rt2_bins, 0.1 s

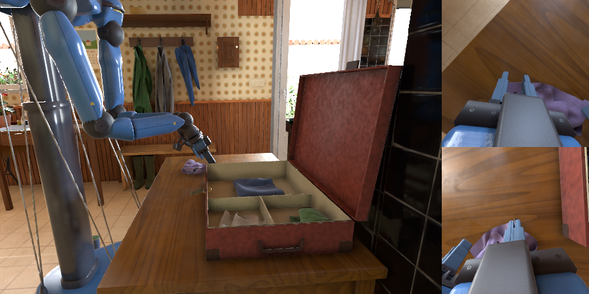R 517 35 58, 48 19 -85, 11 -98 -16, 2. L 463 198 42, 44 23 -87, 51 -86 3, 31. Base. Camera 505 -1019 388, 5 97 -24, 100 -6 -2

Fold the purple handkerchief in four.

0 128 128 128 128 128 128 253 127 126 126 129 128 128 171 128 128 128
